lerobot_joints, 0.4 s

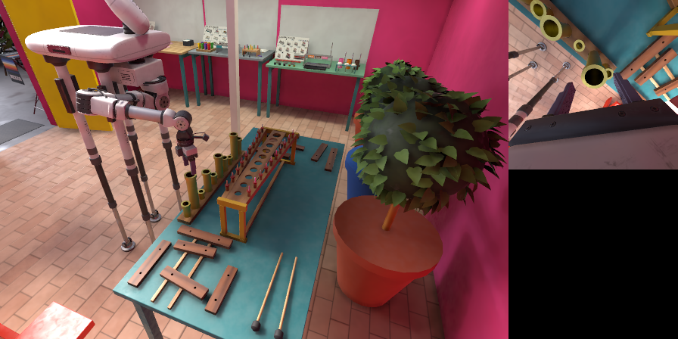R joints 99 108 -91 122 -76 79 -33, 564 -243 247, 0 0 -100, 82 -57 0, 71. Torso joints 660. Base. Camera 1175 -1061 933, -29 76 -58, 93 36 1
{"j1.pos": 99.0, "j2.pos": 107.6, "j3.pos": -91.5, "j4.pos": 122.5, "j5.pos": -75.5, "j6.pos": 79.3, "j7.pos": -33.4, "grip.pos": 65, "t1.pos": 659.6, "forward.pos": 0.0, "left.pos": 0.0, "turn_left.pos": 0.0}

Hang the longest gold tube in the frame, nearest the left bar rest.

{"j1.pos": 99.2, "j2.pos": 107.1, "j3.pos": -92.3, "j4.pos": 122.6, "j5.pos": -76.4, "j6.pos": 78.8, "j7.pos": -33.8, "grip.pos": 65, "t1.pos": 659.6, "forward.pos": 0.1, "left.pos": 0.1, "turn_left.pos": 0.0}
